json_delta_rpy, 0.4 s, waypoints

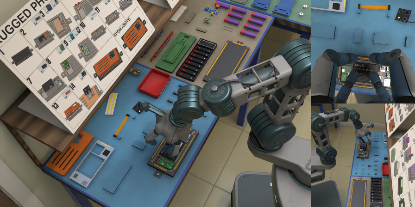R 543 -13 76, 34 -11 -94, -85 -47 -25, 43, tips 0 -30 158, 31 0 157, 0 32 157, -30 0 158. Base. Camera 434 551 1061, 12 -58 -81, -99 -10 -8

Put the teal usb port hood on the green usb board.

{"arm": {"position": {"x": -22.8, "y": -108.4, "z": 0.7}, "rotation": {"roll": -0.3, "pitch": -1.6, "yaw": 24.8}, "grip": 0.13, "thumb": {"thumb_x": 0.0, "thumb_y": 11.4, "thumb_z": 0.1}, "index": {"index_x": -11.5, "index_y": 0.0, "index_z": 0.1}, "middle": {"middle_x": 0.0, "middle_y": -11.6, "middle_z": 0.1}, "ring": {"ring_x": 11.3, "ring_y": 0.0, "ring_z": 0.0}}}
